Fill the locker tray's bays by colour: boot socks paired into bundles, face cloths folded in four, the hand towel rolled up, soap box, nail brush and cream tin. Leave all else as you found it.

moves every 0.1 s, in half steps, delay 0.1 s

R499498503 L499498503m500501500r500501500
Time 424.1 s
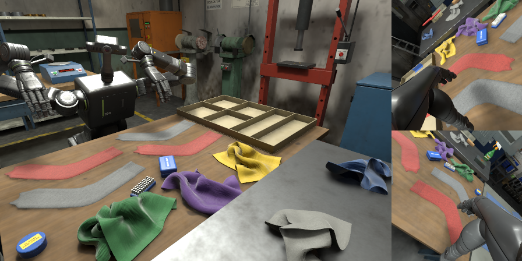C525 R360573458500600500573500431096t515488623i521606624m504606625r487607622l472604602e273551503 L457579509500600500429500570096t515512623i521394624m504394625r487393622l472396602e492564574

L514492517499496498500t500497501i500501500r500502500l500501501e505488523
L536482541497492495500t500492502i500504501m500502500r500504500l500503502e514472562
R501496504 L551474560496488493500t500499500i500503501m500501500e513458589
L554474565496486493500t500492502i500507502m500505500r500504500l500503502e509460594
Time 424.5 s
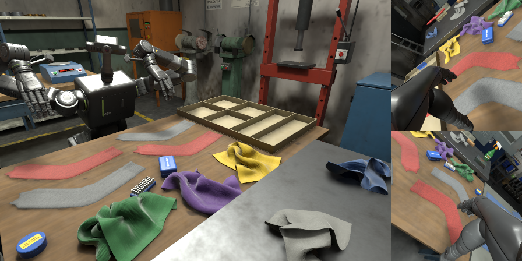C525 R360573458501600501573500431096t515488623i521606624m504606625r487607622l472604602e273551503 L462577514503600499426503567096t515507624i521397625m504395625r488396622l472398603e493561579

L553474563496486493500t500499500i500503500m500503500l500501501e503462596
L550478563497488495500t500496501i500502500m500501500r500504500l500503502e498470597
L548472562496488493500t500490501i500503500m500501500r500503500e491470592
L549472564496486493500t500500499i500501500r500503500e490480588
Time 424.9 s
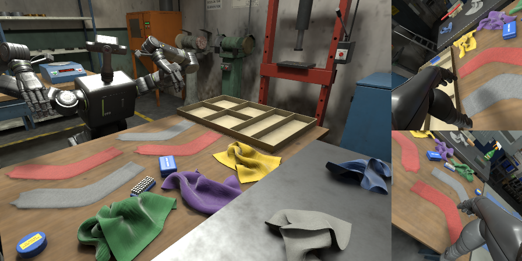C525 R360573458501600501573500431096t515488623i521606624m504606625r487607622l472604602e273551503 L472573525506600497421507561090t515504625i521401626m504398625r488400622l472400605e494553600

L548470562496486493500t500495501i500504501m500503500r500503500l500502501e494494571
L549472561496486493500t500504499i500501500l501500500e498508559
L551474560497486492500t500498499i500503499m500505500r500504500l500502501e501516557
L554476561497486492500t500500499m500505500r500504500l500503501e499518553
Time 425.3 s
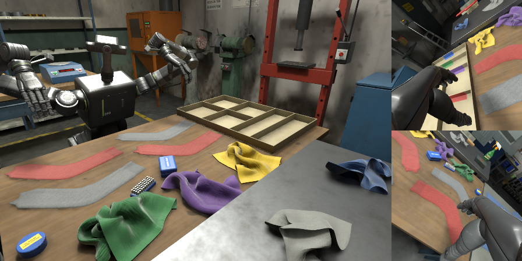C525 R360573458500600501573500431096t515488623i521606624m504606625r487607622l472604602e273551502 L484567539512599494415514551083t515501625i521405626m504401625r488404622l472402606e492552616

L553474563496486493500t500498499i500503499m500505500r500504500l500504502e496518553
L550476563496486493500t500497500i500504500m500505500r500503500e496520553
L549474561497488492500t500495500i500505500m500505500r500504500l500504502
L548474559497488492500m500505500
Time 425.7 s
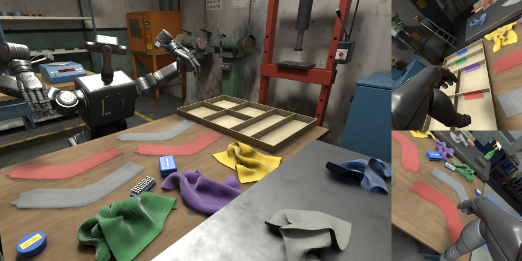C525 R360573458500600501573500431096t515488623i521606624m504606625r487607622l472604602e273551502 L495562551518598493411519542075t515498624i521409625m504407625r488408621l472406608e492556627

L550474558496486493500t500495500i500504500m500505500r500504500l500504501
L551474560496486493500t500498500m500501500r500505500l500504501
L551474560497486492500t500489500i500507500m500503500l500504500
L553474559497486492500t500497500i500503500m500504500
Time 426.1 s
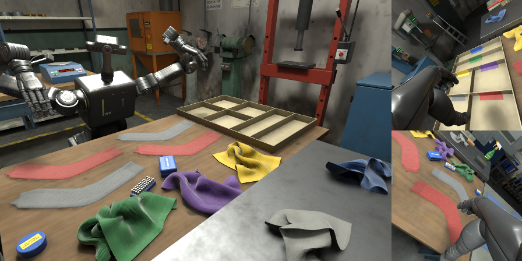C525 R360573458500600501573500431096t515488623i521606624m504606625r487607622l472604602e273551502 L506557564523597492409524533066t515493624i521414625m504412625r488414621l472412609e491560635

L538482544497490495500t500491500i500506500
L518490520t500502500i500499500
L502496503
hold
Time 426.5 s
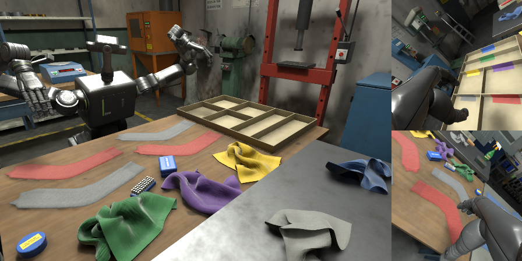C525 R360573458500600500573500431096t515488623i521606624m504606625r487607622l472604602e273551502 L513554571526596492408527527056t515487625i521418625m504416625r488415621l472414609e490563640

hold
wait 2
L497496502
hold
hold
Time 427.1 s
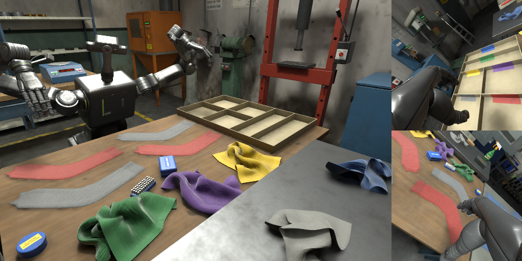C525 R360573458500600500573500431096t515488623i521606624m504606625r487607622l472604602e273551502 L513554571526596492408527527059t515490625i521416625m504416625r488415621l472414609e490563640

hold
R497504495500496500500r500498500l500499501 L478510474503512501500t500499500i500501500r500501500e498490494
R494510487500490500500t500506502i500497501m500498500r500495500l500497502 L455520446504526502500t499500500l500501500
R492512481500488500500t500502501i500498501r500498500l500499501 L443522430504534502500t500499500m500501500
R494512480500488500500t500504501i500496501m500495500r500495500l500498501 L444522429504534502500i500501500m500502500r500501500
